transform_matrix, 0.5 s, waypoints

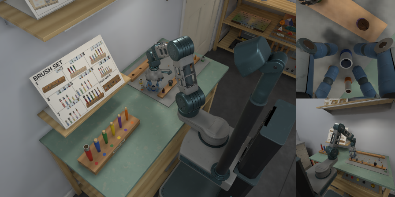R 542 -130 41, 0 0 -100, 26 96 0, 47, tips 0 -33 157, 33 0 157, 0 33 157, -33 0 157. Base. Camera -86 751 1184, 39 -52 -76, -80 -60 0
matrix: -0.964 0.264 0.001 0.542 0.264 0.964 -0.003 -0.130 -0.002 -0.002 -1.000 0.041; gripper: 0.047; thumb: 0.000 -0.033 0.157; index: 0.033 0.000 0.157; middle: 0.000 0.033 0.157; ring: -0.033 0.000 0.157
base: 0.000 0.000 0.000

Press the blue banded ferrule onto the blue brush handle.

matrix: -0.964 0.264 0.002 0.542 0.264 0.964 -0.003 -0.130 -0.002 -0.002 -1.000 0.041; gripper: 0.017; thumb: 0.000 -0.015 0.154; index: 0.013 0.000 0.153; middle: 0.000 0.013 0.153; ring: -0.013 0.000 0.153
